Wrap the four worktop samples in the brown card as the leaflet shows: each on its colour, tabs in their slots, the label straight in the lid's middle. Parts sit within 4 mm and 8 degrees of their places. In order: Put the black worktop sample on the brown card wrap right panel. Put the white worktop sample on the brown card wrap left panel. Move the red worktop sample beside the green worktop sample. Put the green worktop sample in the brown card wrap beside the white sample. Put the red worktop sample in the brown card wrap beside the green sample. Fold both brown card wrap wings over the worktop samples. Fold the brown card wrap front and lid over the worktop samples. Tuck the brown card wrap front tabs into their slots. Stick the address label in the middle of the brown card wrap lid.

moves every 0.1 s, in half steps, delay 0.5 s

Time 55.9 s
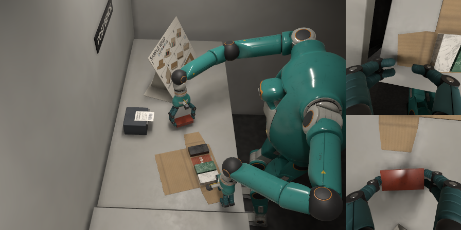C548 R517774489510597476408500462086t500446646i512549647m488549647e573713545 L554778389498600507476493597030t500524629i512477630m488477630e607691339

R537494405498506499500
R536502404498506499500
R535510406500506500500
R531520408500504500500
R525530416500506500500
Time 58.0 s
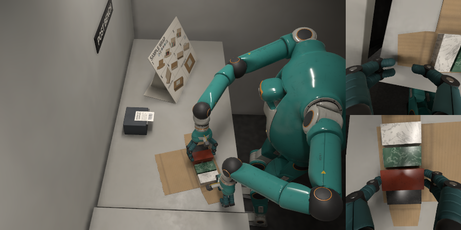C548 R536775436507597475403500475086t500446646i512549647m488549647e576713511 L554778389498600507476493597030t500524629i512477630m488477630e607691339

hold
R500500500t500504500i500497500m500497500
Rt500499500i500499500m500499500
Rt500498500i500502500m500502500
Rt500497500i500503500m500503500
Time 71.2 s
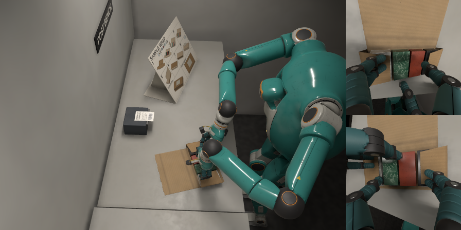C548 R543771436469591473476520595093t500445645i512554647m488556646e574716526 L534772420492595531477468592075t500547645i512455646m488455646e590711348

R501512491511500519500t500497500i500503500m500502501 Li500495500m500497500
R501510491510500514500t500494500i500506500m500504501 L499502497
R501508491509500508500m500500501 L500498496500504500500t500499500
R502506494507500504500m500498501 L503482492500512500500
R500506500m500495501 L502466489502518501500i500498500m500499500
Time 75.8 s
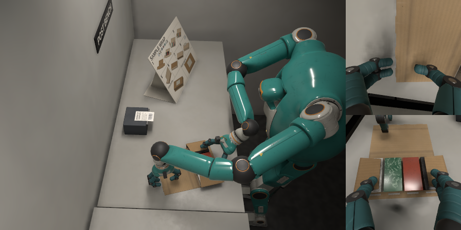C548 R544774431436576488476495597118t500433646i512565647m488571646e577716511 L496784407507600502597493524040t500529629i512472631m488472631e562716380

Rt500500501i500502500 L515512503i500499501
Rt500499500 L518510502i500499501
L515502503m500500502
Rt500501500i500499500 L509494501i500500502
R499500502t500502500m500498500e502506501 L504478500
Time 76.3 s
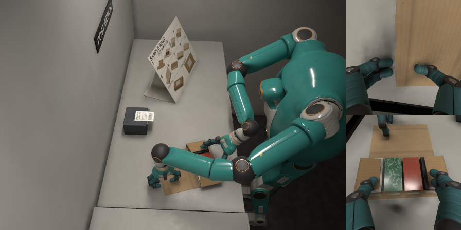C548 R544774431436576488476495597116t500434646i512564647m488570647e577716511 L496787407506600502597494524040t500529629i512473630m488473630e562717380

R499496502t500503501i500498501 L504460500
R499494502 L509450501i500504499m500503499
R500494500t500501500 L512450503
R496498500i500501500 L517454504m500503499
R489502498 L520456506i500505498m500503499
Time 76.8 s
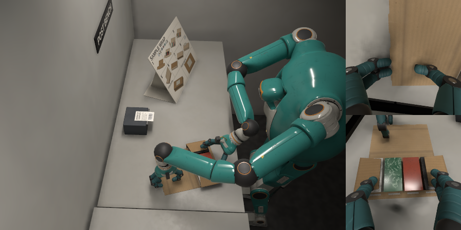C548 R544774431436576488476495597117t500434646i512566647m488570647e577716511 L498786408506600501597494524043t500530629i512469631m488470631e563717378

R488504497t500499500 L531456508
R491504496m500501500 L538454511i500506498m500504499
R498502499t500499500i500501499 L541462510
R506502502t500499500 L532468506i500501500m500500499
R511504502 L511484502499500497500i500498501m500499500
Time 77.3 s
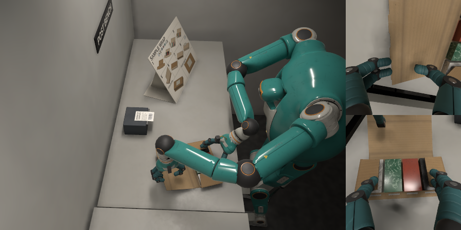C548 R544773431437576489476495597114t500435646i512564648m488569647e577716511 L501774408506600502597494524042t500530629i512469632m488470632e564711374

R512504503 L488502497m500498500
R508504503 L467518493500500496500
L454530490502500494500i500499500
R502504501 L452536490503500492500
R502506501 L457542489503500492500
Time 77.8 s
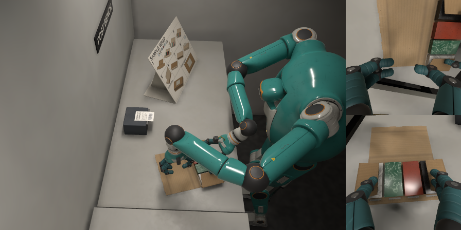C548 R542774431436576489476494597116t500434646i512565647m488570647e577716511 L509762410506600502597494524038t500530629i512475630m488474631e568706367

R500508500 L467546493503500492500
R500510500 L477548495504500491500
L486548496502500489500
L492548497501500491500
L496530500500500496500
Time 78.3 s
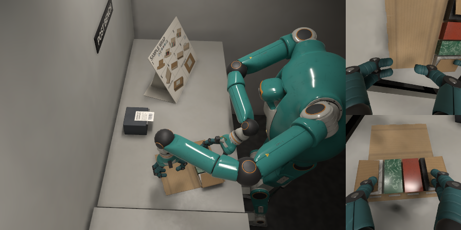C548 R544774431437576489476495597118t500433646i512566647m488570647e577716511 L501767408511599503596488524040t500529629i512472631m488472630e563708375

L498512499
hold
hold
L513498491500500504500
L529498481500498507500
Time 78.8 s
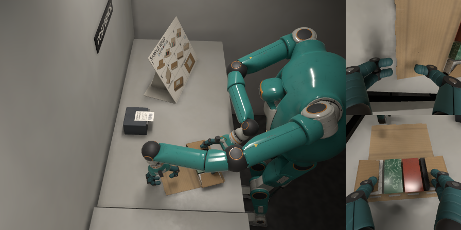C548 R544774431436576488476495597117t500433646i512566647m488570647e577717512 L496780407521598505595478523040t500530629i512472631m488472630e557712390

R501508498 L547498468501496513500
R500506500 L557496463501496517500
R500504500 L567496460501498517500
R500502500 L580500461504498517500
R500500500 L595506464505498515500e594484406
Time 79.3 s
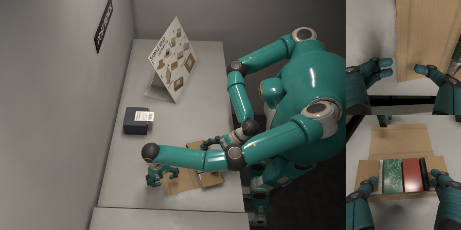C548 R544774431436576488476495597118t500433646i512566647m488570647e577717512 L497782407520598505595479523040t500530629i512472631m488472630e558713388

R500498500 L601512472505498508500
R500496500 L592518486506500502500
L565518506
R500500500t500501500 L535512520
L513506525
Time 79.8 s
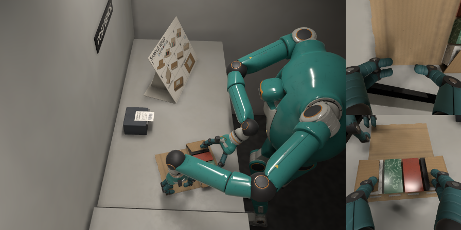C548 R544774431437576488476495597117t500433646i512566647m488570647e577716512 L513781397505600506596494526040t500530629i512472631m488472630e576712360

L501504524
L495500523
Rt500501500i500499500m500498500 L494502520t500500501
L496504514
L496502502
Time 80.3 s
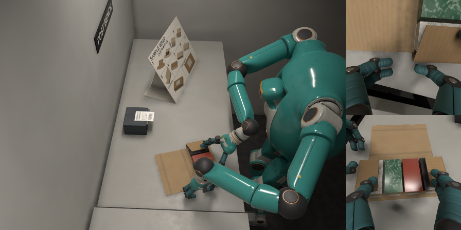C548 R544774431437576489476495597118t500433646i512566647m488570647e577716511 L532784395501600509596497526040t500530629i512472631m488472630e591708347

Rm500499501 L494494487
Rt500497499i500502499m500497500 L481486478
Ri500502499 L450478485497500501500
Rt500497500i500502500m500496500 L426476507496500500500
Rt500498500 L432482547
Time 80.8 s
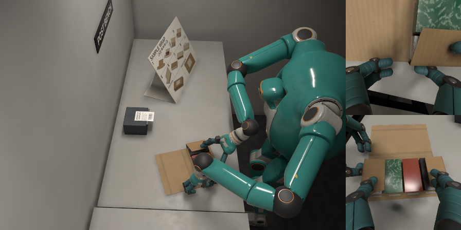C548 R544774431437577489476494597116t500435646i512565647m488570647e577716511 L532784400501600510596496526040t500529629i512472631m488472630e589710349

L451492580496500500500
L466498597496500500500
R500500500 L470500602496500500500
Rt500501500 L472502603496500500500
L472502603496500500500
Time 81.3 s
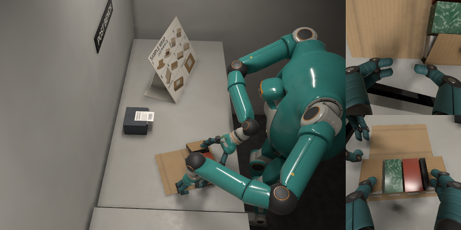C548 R544774431437576489476494597118t500432645i512566646m488567646e577716511 L522780398501600508596497526040t500529630i512472631m488472630e584710353

L472500603496500500500
L474500602496500500500
Rt500501501 L479504603496500500500
Rt500502501 L489508598496500500500
L522516583494500498500
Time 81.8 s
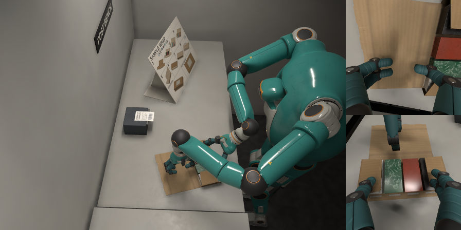C548 R544774431437577489476494597119t500430645i512567647m488567646e577716511 L512779423503600505596496526040t500529630i512472631m488472630e568716372

L550524559491502499500
L551522524493500500500
Rt500501500m500500501 L539516499
L521508482
L511504479
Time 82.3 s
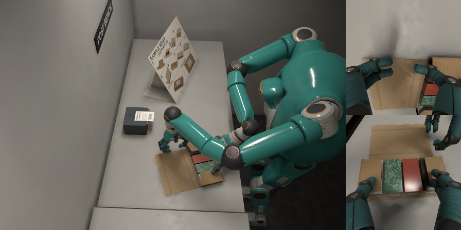C548 R544774431437577489476494597119t500431646i512567647m488567646e577716511 L506780450504600500596496527040t500529630i512472631m488472630e556718397

L508502477e508508477
L505504477
L503502485
Rm500500499 L499500494
Rt500500499 L491494506
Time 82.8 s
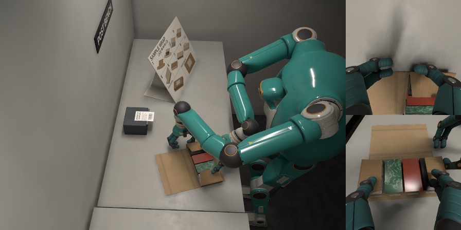C548 R544774431437577489476495597117t500432646i512567647m488567647e577716511 L516784457504600496596497527039t500529630i512472631m488472630e557721398

L476486508
Rm500501500 L452480493504502500500
L435478468509502501500
R500504500 L439482439509500501500
R501506498t500500501 L452486419
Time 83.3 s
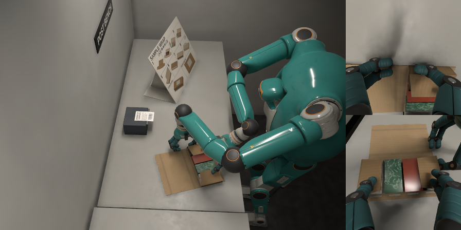C548 R544774431437577489476495597117t500432646i512567647m488566647e577716511 L517784453504600496596497527040t500529630i512472631m488472630e558722394

R501506498m500499500 L470494407503500499500
R500506500m500498500 L481500404
R500508500 L485502402501500498500
R500508500 L485502402
R500506500 L486500403
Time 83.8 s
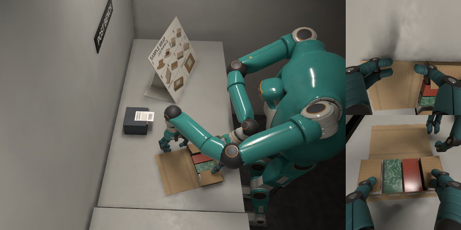C548 R544774431437576489476495597118t500432645i512567647m488568646e577716511 L505780447504600500596496526040t500529630i512472631m488472630e557717395

R500506500m500499501 L487500413501500498500
L489502436
L493500460
Rm500498501 L496500481
Rt500499500
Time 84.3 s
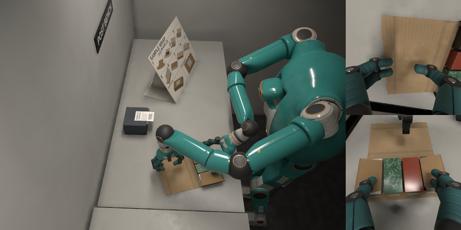C548 R544775431437576489476495597118t500432646i512567647m488567646e577717511 L499779421506600501596494526040t500529630i512472631m488472630e560714382

hold
hold
L500510500
R500504500 L499520497
Rm500498500 L499526497
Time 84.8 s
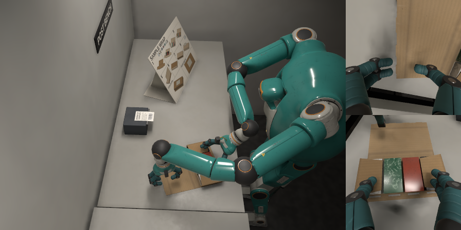C548 R544775431436576488476495597118t500432646i512567647m488568647e577717511 L497780406507600502596493526040t500529630i512472631m488472630e563713377

L498524499
Rt500499499 L500524500
L500520500
L500516500
L502514501
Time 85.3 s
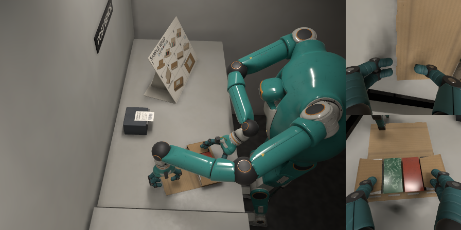C548 R544775431437576489476495597118t500432646i512567647m488567647e577717511 L497782405507600502596493526040t500529630i512472631m488472630e563714378

Rm500498501 L506512502i500499501
L511512502
L515512503i500499502m500499502
Rt500500501 L517510504i500499502
L515502503e507510493
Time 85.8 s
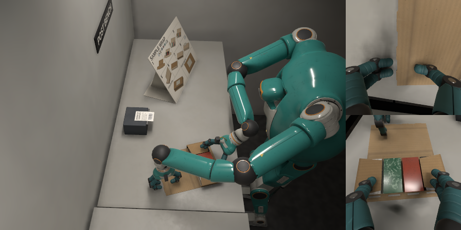C548 R544775431436576489476495597118t500431645i512567647m488567646e577717511 L497787405506600502596494526039t500529630i512473630m488473629e563716379

Rt500501501 L512492503m500500502
L509476501
L506458502m500501501
L511450502i500502500m500502500
L516450505i500503499m500503500
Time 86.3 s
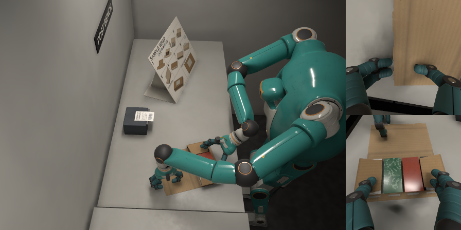C548 R544775431436576489476495597118t500431645i512567647m488567647e577717511 L499787406505600502596495526041t500529630i512471630m488471630e564716377

L522454507m500504499
L526456507i500504498
L537458509i500505498m500506499
L546458513i500506497m500507498
Rt500500499 L551464514500500496500i500507497
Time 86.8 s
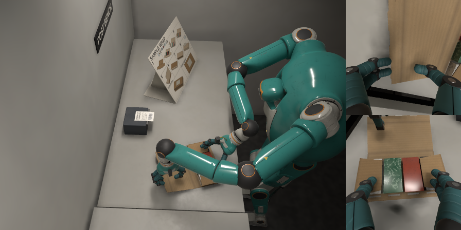C548 R544775431437576488476495597118t500432646i512567647m488567647e577717511 L501777407506600502596494526043t500529630i512469632m488469632e565714374

L546472513m500508498
L529488507i500506498
L504502500m500505500
L474518493502500494500
L448530485502500494500i500502500m500502501
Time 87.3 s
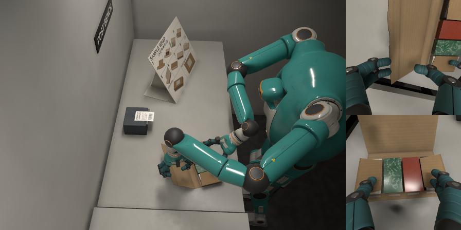C548 R544775431437577488476495597118t500432646i512567647m488567647e577717511 L509764409505600501596495526043t500529630i512470631m488469631e568708367

Rt500501501 L440538485502500494500i500501501m500500502
Rm500497501 L447542487502500494500i500499501m500498501
L457546489502500494500i500497501m500497500
L468550491502500494500i500497501m500497500
Rm500497500 L480546494503500492500
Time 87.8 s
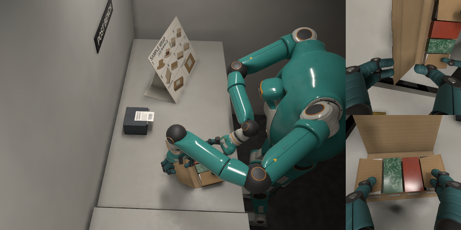C548 R544775431436576489476494597118t500432645i512567647m488567647e577717511 L509762409508600502596492526037t500529630i512475629m488475629e569706366

L491540496503500492500
L496536500503500492500i500499500
L496530500503500492500
L498518499
Rm500498501
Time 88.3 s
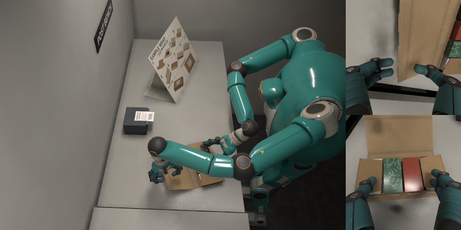C548 R544775431437576489476495597118t500432645i512567647m488567647e577717511 L498774406515599504595484526039t500529630i512473630m488473630e561710380

hold
hold
Rm500499501
hold
hold
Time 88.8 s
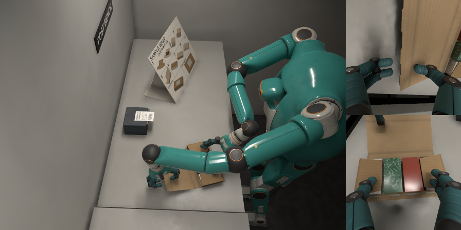C548 R544775431437576488476495597118t500432645i512567647m488566646e577717511 L497781406521597506594478525040t500529630i512472631m488472631e557713389

L498502499
hold
L499502502
hold
Rm500499500
L504506500
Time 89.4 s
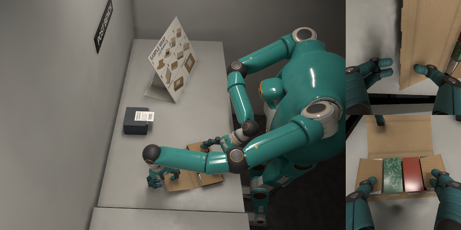C548 R544775431437576489476495597117t500432646i512567647m488567647e577717511 L497781405521598506594478526040t500529630i512472630m488472631e558713388

L513516506499498497500
Rt500499500 L523518508
R499504502 L534508510
L536494507t500499500i500501500
L532482509501500498500
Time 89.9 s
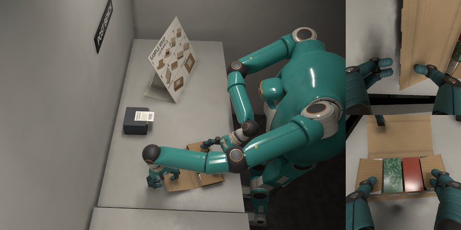C548 R544775431437576489476495597117t500432646i512567647m488567647e577717511 L497782406521598506594478525040t500529630i512472630m488472631e557713389

L526472507t500498500m500501500
Rm500500501 L522470507t500497498i500502499m500503499
Rm500500501 L520472506501500498500t500495500i500505500m500505500
Rt500501500m500501500 L518478505m500505500
Rm500499500 L517482504501500498500i500504501m500505501
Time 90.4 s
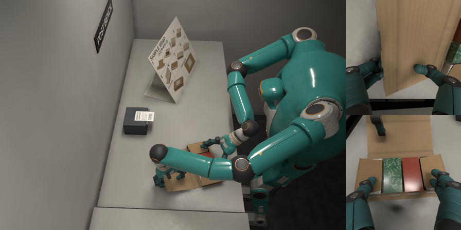C548 R544775431437576489476495597118t500432646i512567647m488566647e577717511 L505783408522597506594477526039t500529630i512472630m488472631e561716381

L515486503t500498500i500505500m500505500
L512488503499500497500t500491500i500505500m500505500
Rm500499500 L509490504i500505500m500505500
L508490503501500498500t500490500i500505500m500505500
L508492503501500498500t500499500i500505500m500505500
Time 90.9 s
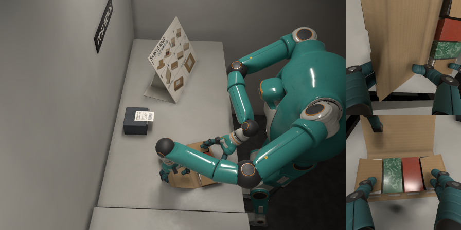C548 R544775431437576489476495597118t500432646i512567647m488567647e577717511 L510776410522597506594477526030t500524630i512477630m488477631e565713374

L506492502t500499500i500505500m500506500
R499502502 L506492502501500498500t500499500i500505500m500506500
Rm500498500 Lt500497500i500505500m500506500
Lt500496500i500505500m500500499
Lt500496499i500505499
